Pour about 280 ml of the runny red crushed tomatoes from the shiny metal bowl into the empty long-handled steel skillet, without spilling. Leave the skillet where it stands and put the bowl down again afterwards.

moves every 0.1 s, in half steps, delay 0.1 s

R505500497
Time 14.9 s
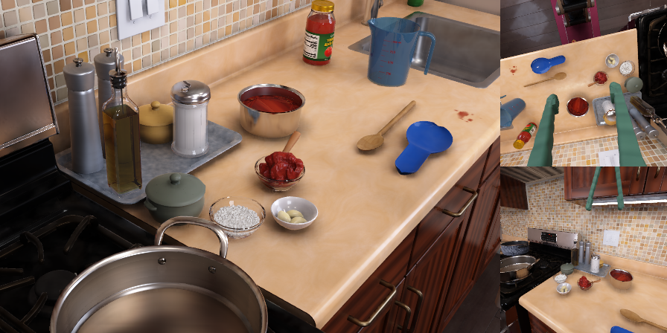C532 R550557505500600499439499420096e620488447

R504502499
R504508501500502500494
R507518505500506502500
R508530510500508502494
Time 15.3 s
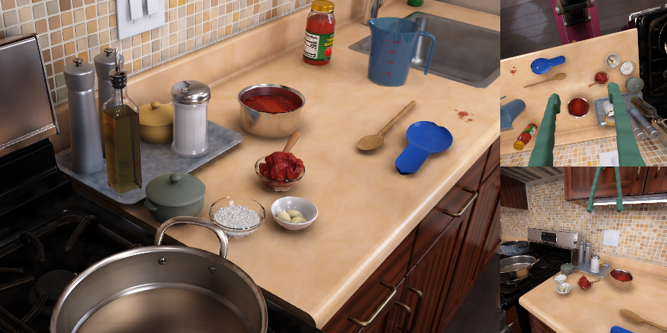C532 R550559506500600499439499421090e620488447

R510540512500510502500
R509548516500512502493
R508554520500514502500
R510558522500516502491
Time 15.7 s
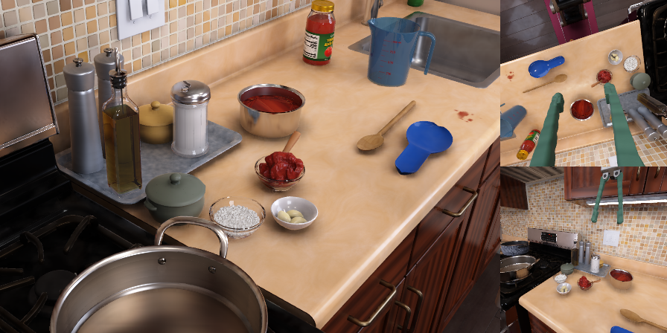C532 R552568509499600498432498426077e620489449

R511564527499516504500
R511566529497518504490
R512566531497520504500
R512566535499520504490
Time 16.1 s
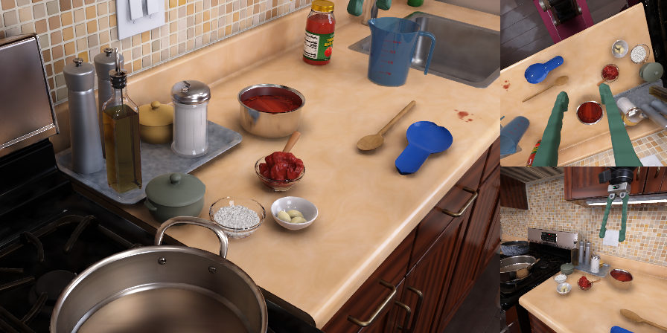C532 R554585516496600496422495438059e617491455

R507562536499520504500
R507560536500520502491
R505558536500520502500
R503554537499520504492
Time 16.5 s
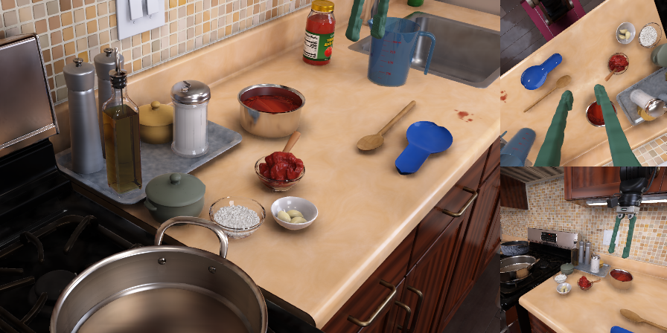C532 R555597524494600496414493449041e613495460

R505550538499518504500
R503546537499518504500
R502540533499516504500
R501536529500514502500
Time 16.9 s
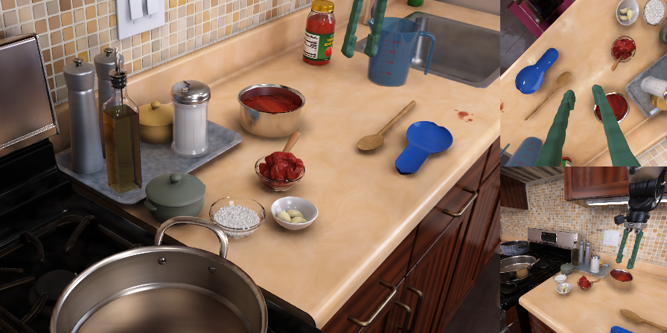C532 R555608532492600495408490461034e609500468

R501528525502512502500
R500524520502510502500
R502516513500508502500
R502508509500506502500
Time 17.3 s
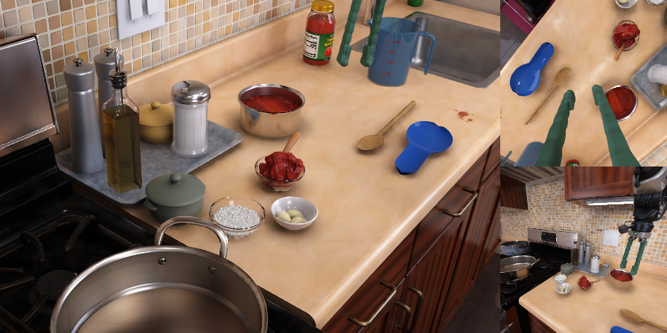C532 R555615538490599496405489470034e607504474

R503502505
hold
hold
hold
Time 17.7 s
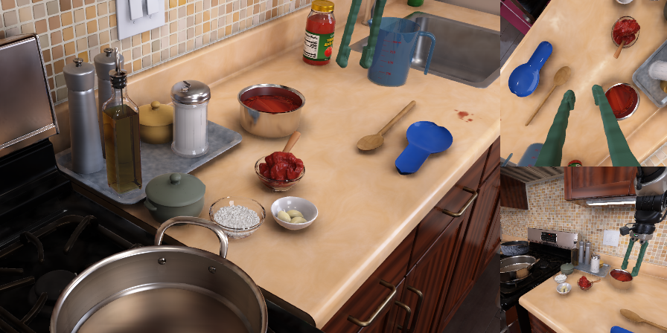C532 R555616539489599496405489471034e607505475

hold
R505498497
R505496497
hold
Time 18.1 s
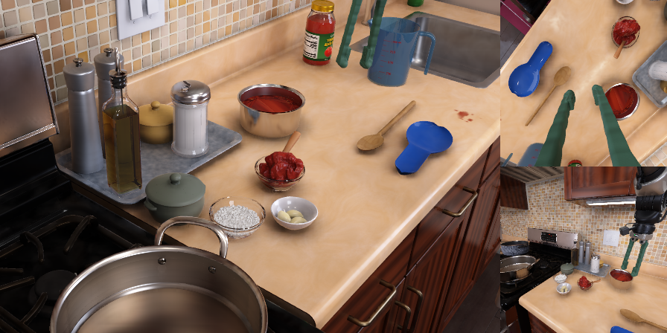C532 R555616538489599496405489471034e607505475

hold
R502500498
R499504504
R494508511500502502500
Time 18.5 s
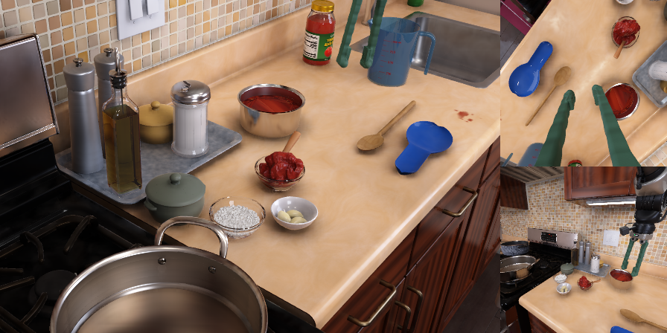C532 R555616539489599496405489471034e607505475

R485514524500504502500
R479520535499504504500
R474528540499506504500
R472532541499506506500
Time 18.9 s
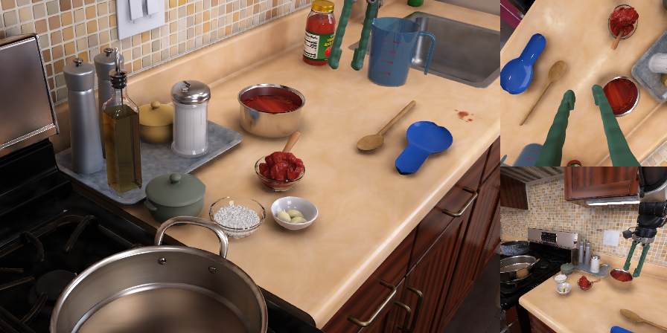C532 R551620545488599496404487474034e604509479

R470534541501506506500
R470534541501508506500
R471534535500508508500
R474536528500508508500
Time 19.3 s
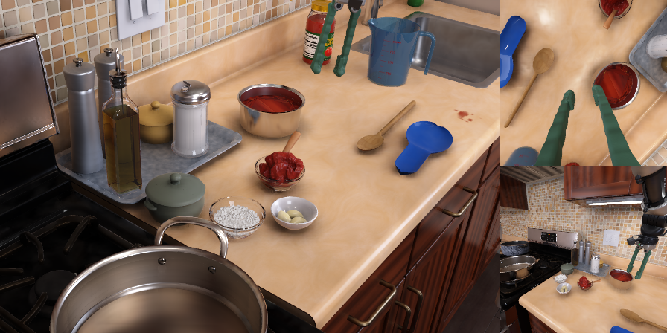C532 R544627555484599495404483479034e599519488

R480534521501508506500
R483530515499506506500
R488524510499506506500
R493518505501506506500
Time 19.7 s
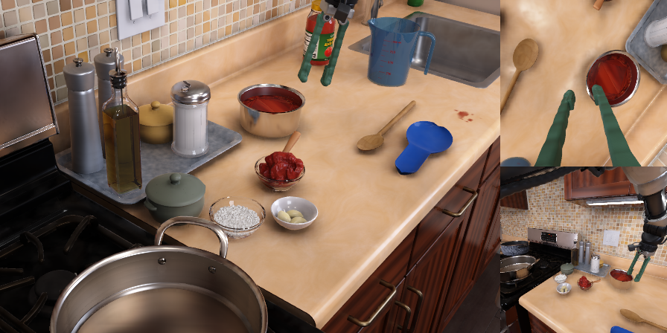C532 R538635560480598495403479484034e597528494

R496512499
R498506500502502502500
hold
hold
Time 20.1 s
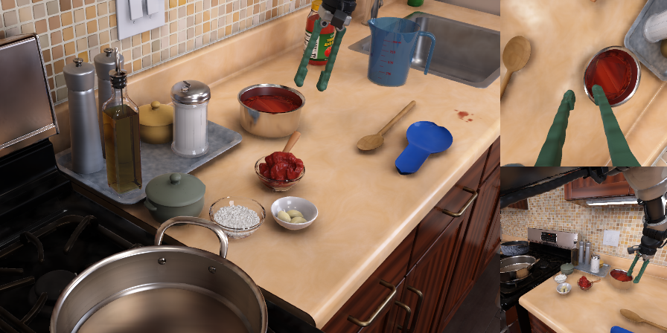C532 R537638560477597496404477487034e597530495

hold
hold
hold
hold
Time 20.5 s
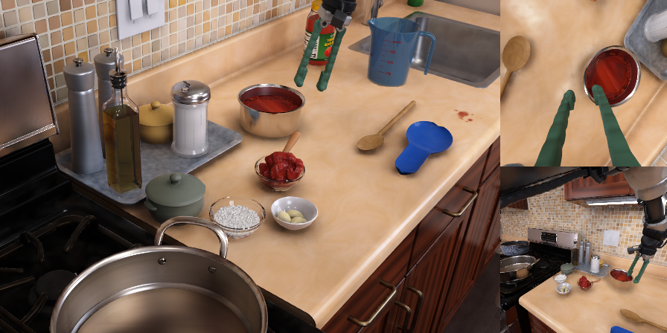C532 R537638560477597496404477487034e597530495

hold
hold
hold
hold
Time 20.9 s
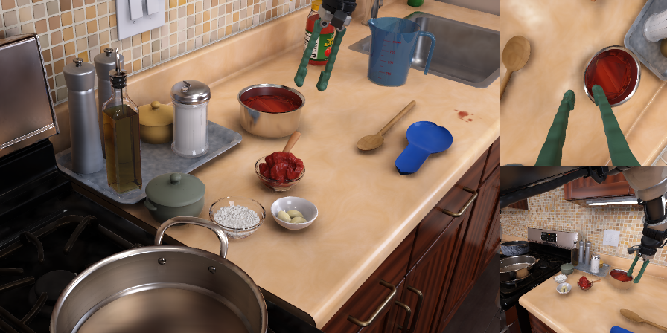C532 R537638560477597497404477487034e597530495

hold
hold
hold
hold
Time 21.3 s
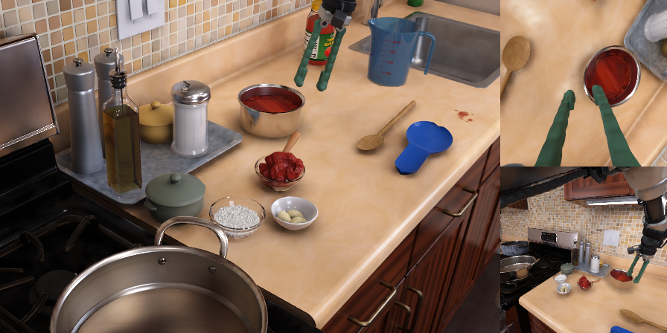C532 R537638560477597497404477487034e597530495

hold
hold
hold
hold
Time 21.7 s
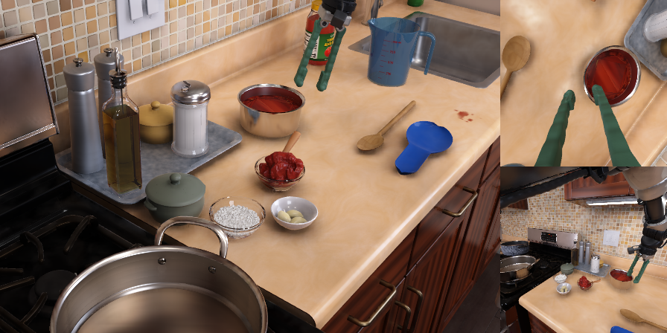C532 R537638560477597497404477487034e597530495

hold
hold
hold
hold
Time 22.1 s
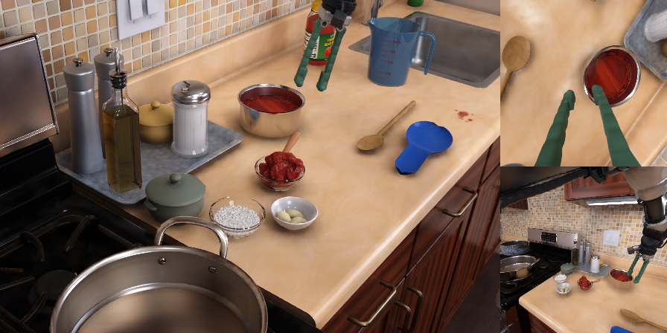C532 R537638560477597497404477487034e597530495

hold
hold
hold
hold
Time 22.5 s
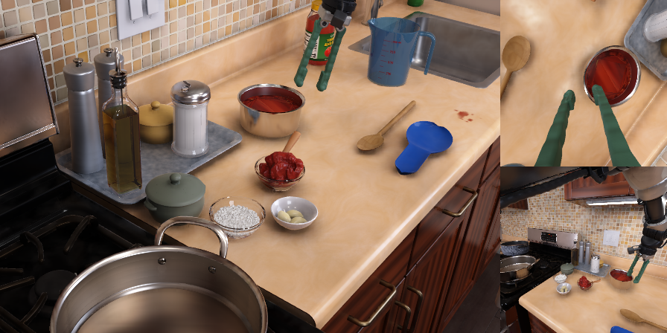C532 R537638560477597497404477487034e597530495

hold
hold
hold
hold
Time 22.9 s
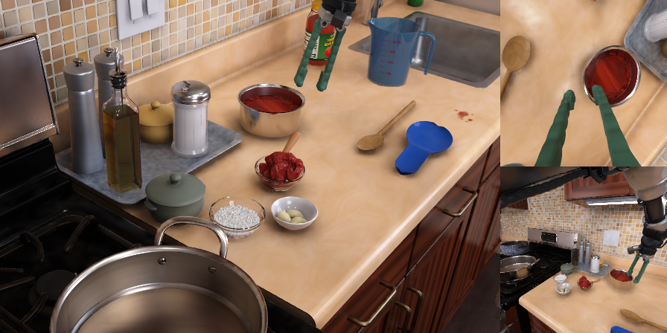C532 R537638560477597497404477487034e597530495

hold
hold
hold
R503502496
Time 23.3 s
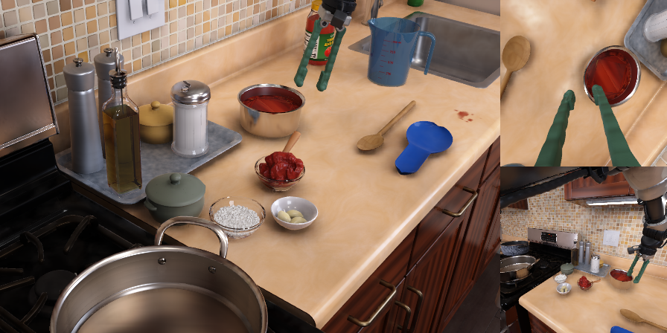C532 R537638560477597497404477487034e597530495

R501508496500500502503
R496516497500500502503
R496520499500500500492
R494524497
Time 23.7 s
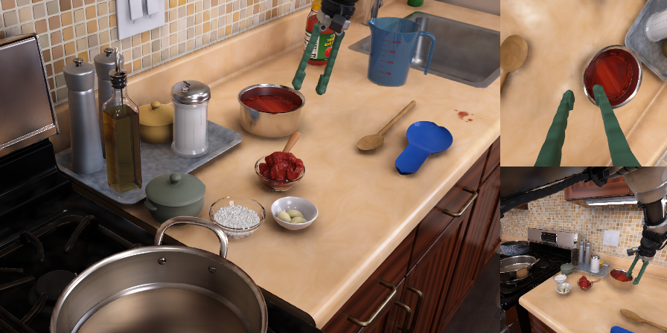C532 R536640560477597496404476487036e596531496

R496526497500500502500
R496526497
R498524498500500502496
R497518495
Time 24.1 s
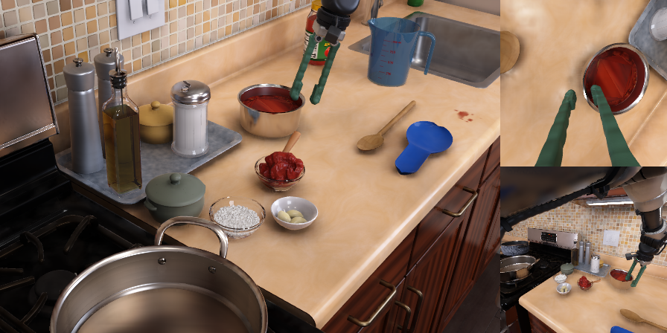C532 R535646560476597496404476487024e595535498

R498514498
R498512498
R500506498
hold
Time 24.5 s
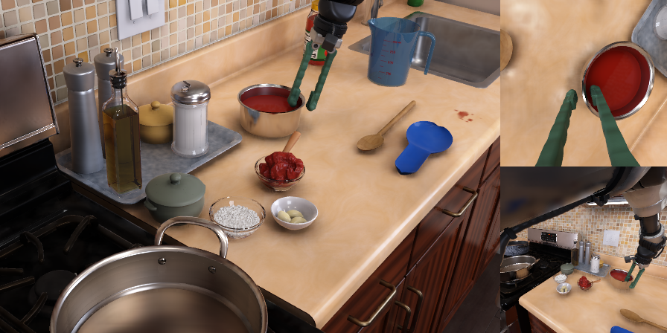C532 R533650560476597496404476487025e594537499

R505498497500500502491
hold
hold
hold
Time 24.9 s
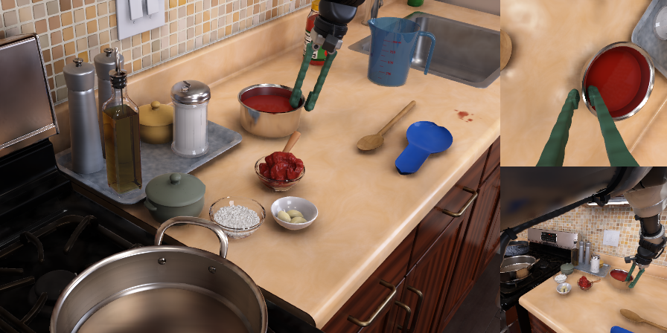C532 R534650560476597495404475487016e594538499

R502498498502502500493
hold
R503498496500500500500
hold
